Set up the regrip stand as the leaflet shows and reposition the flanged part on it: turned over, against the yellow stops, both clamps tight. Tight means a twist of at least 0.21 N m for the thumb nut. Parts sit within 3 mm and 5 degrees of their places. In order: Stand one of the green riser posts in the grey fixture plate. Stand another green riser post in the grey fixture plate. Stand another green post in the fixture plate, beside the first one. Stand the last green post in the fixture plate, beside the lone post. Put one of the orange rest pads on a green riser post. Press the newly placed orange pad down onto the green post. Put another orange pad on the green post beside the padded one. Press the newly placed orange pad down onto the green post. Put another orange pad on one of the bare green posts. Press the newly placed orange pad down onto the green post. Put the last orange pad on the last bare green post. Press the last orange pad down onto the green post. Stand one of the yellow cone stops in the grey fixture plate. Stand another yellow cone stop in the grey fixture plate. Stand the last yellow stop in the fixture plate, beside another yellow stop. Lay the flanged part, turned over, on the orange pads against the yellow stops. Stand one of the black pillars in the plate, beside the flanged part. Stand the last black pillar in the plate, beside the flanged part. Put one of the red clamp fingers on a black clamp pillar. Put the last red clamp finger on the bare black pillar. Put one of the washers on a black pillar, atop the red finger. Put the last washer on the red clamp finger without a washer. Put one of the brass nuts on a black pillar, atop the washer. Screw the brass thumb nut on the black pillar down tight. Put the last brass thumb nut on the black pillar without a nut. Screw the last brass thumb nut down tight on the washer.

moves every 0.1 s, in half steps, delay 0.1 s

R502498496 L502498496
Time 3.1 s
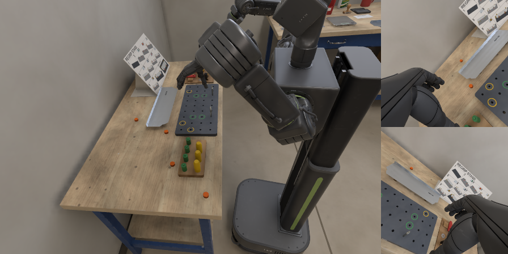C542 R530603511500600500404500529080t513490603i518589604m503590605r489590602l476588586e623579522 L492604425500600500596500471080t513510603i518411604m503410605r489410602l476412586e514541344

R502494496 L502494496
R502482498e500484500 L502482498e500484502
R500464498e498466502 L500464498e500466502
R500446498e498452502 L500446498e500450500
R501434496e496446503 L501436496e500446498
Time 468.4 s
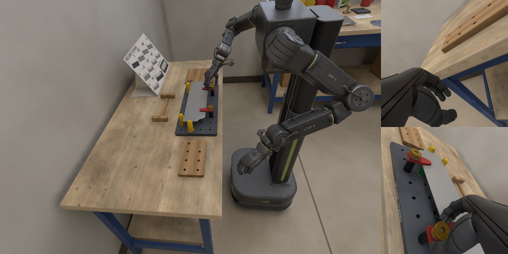C542 R516662512500600500417500445037t513514605i520564605m505564605r492534555l482533549e561610596 L537684378484599493591517538022t513478604i520443605m505443605r492466555l482467550e635622404

R500500502498446500500
R500498500498466500500
hold
hold
hold
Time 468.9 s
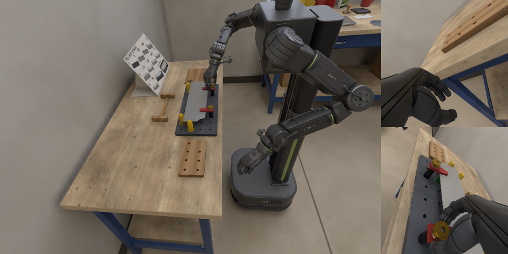C542 R516662512500600500438500422037t513514605i520564605m505564605r492534555l482533550e560605598 L537684378484599493591517538022t513478604i520443605m505443605r492466555l482467550e635622404

hold
Rt500503500i500497500m500497500
Rt500505500i500495500m500495500
Rt500505500i500495500m500495500
Rt500505500i500494500m500495500
Rt500505500i500494500m500495500
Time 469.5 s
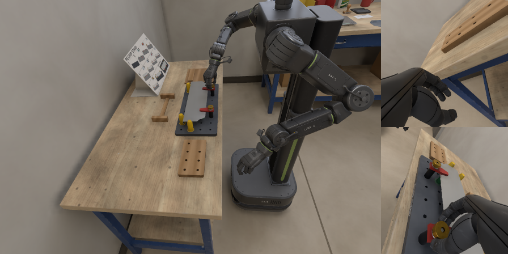C542 R516662512500600500438500421029t513518605i520560605m505560605r492534555l482533550e560605598 L537684378484599493591517538022t513478604i520443605m505443605r492466555l482467550e635622404

Rt499500500i500494500m500495500
Rt500502500i500498500m500499500
Rt501513497i499494498m500495498r500500499
Rt502525492i498489496m500490496r500500497l500500498
Rt503531488i498486495m499487494
R500500500500502500500i498486495
R500498500500518500500t502530488i498484495m499486494r500500498l501500498
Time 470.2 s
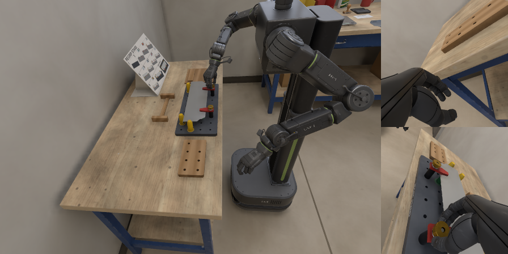C542 R516662512500600500438500421021t514522604i520555605m505556605r492534553l482533548e560605598 L537684378484598493591517538022t513478604i520443605m505443605r492466555l482467550e635622404

R500498500500534500500t502529488r500500498
R500498500500548500500r500500498l501501498
R498498500502556502500
R498498502502558502500t505529488m500485494r500500498l500500498
R498498502500556502500
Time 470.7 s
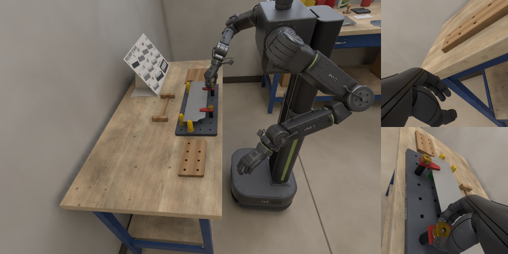C542 R516662512500600500425500434020t511522604i520554605m505556605r492534550l483533546e561609597 L537684378484599493591517538022t513478604i520443605m505443605r492466555l482467550e635622404

R498498504500540500500
R497500506500524500500t510529488i497487495m499483492r499501498l500501499
R497500506
Rt513529488
hold
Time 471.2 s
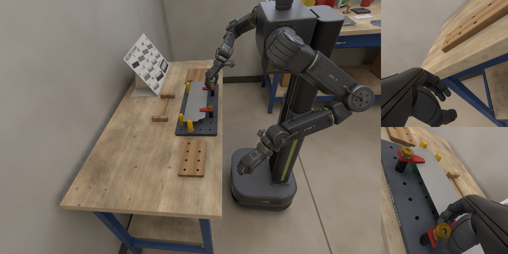C542 R516662512500600500409500459019t506523604i520552605m506557606r492534548l482534544e561614594 L538684377484599493591517538022t513478604i520443605m505443605r492466555l482467550e635622404

Rt514530488r500501499l500501499
Rt507516496i499494498m499491497r500501500
Rt499500500i500499500m500499500r500499500l500500501
Rt498499500i500501500m500501500r500499500l500499501
Rt499499500i499502500m500501500
Rt499499499i499502499m500502499
Rt500498499i499502499m500502499
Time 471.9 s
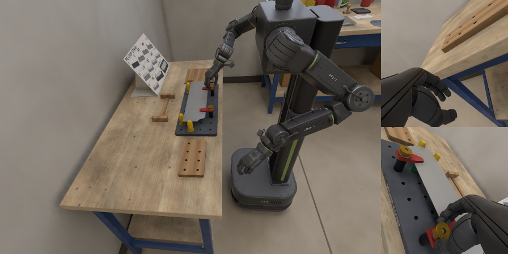C542 R516662512500600500409500460024t507520604i521555606m506559606r492534547l481534544e561614594 L537684378484599493591517538022t513478604i520443605m505443605r492466555l482467550e635622404

Rt502492500i499508500m500507500r500500502l501499502
Rt504488500i500515500m499512500r500501504l501498503
Rt504485501i500518500m499516500r500500504l501499504
Rt503489500i500512500m499510500
Rt502494500i500505500r500500502l500500502
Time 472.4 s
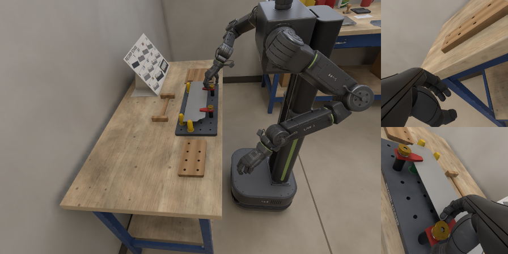C542 R516662513500600500408500460050t510509604i520571605m506571605r492535551l482533547e561614594 L537684378484599493591517538022t513478604i520443605m505443605r492466555l482467550e635622404

Rl500500502
Rr500500502
hold
Rr500500502l500500501
hold
R500482502
R499452504r500499501
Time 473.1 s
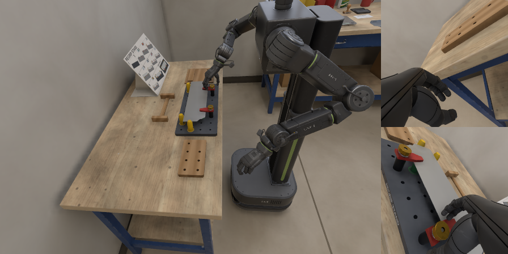C542 R516662512500600500408500460061t512503604i520576605m505576605r492534555l482533550e561614594 L537684378484599493591517538022t513478604i520443605m505443605r492466555l482467550e635622404

R500432518500486500500
R501430538500464500500
R506440563502442498500
R506450579500428498500
R506458590498420500500
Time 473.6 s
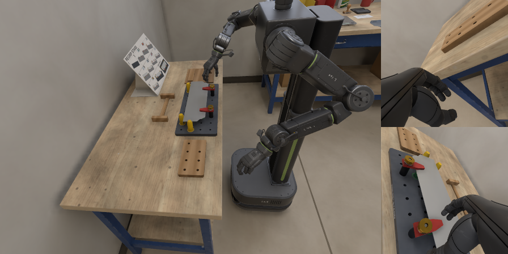C542 R516651519501600501419501441061t512503604i520576605m505576605r492533556l482533550e564604600 L537684378484599493591517538022t513478604i520443605m505443605r492466555l482467550e635622404

R502462593498418500500
R500464591496422501500
R498468578496430501500
R498474558496446501500
R500484534
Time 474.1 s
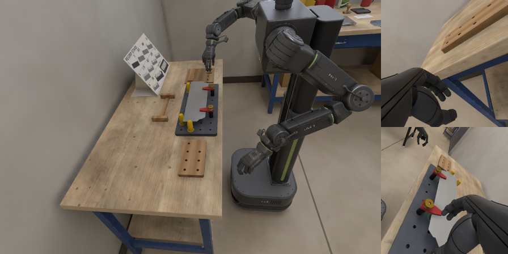C542 R517644537500600501461501408061t512503604i520576605m505576605r492533556l482533550e578589607 L537684378484598493591517538022t513478604i520443605m505443605r492466555l482467550e635622404

hold
hold
hold
hold
hold
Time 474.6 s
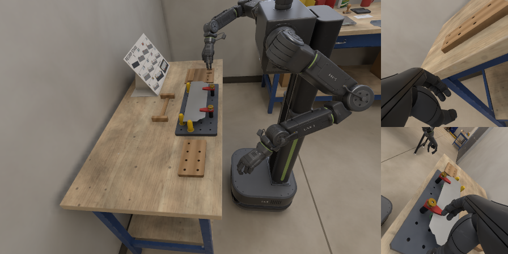C542 R517642540500600500470500405061t512503604i520576605m505576605r492533556l482533550e580587607 L537684378484598493591517538022t513478604i520443605m505443605r492466555l482467550e635622404

hold
hold
hold
hold
hold
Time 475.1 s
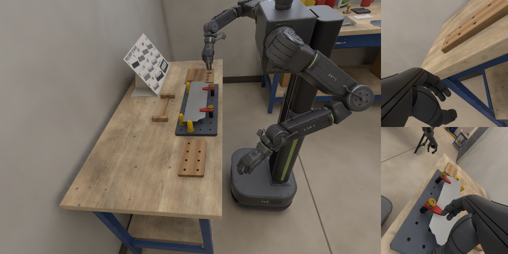C542 R517642540500600500470500405061t512503604i520576605m505576605r492533556l482533550e579587607 L537684378484598493591517538022t513478604i520443605m505443605r492466555l482467550e635622404

done
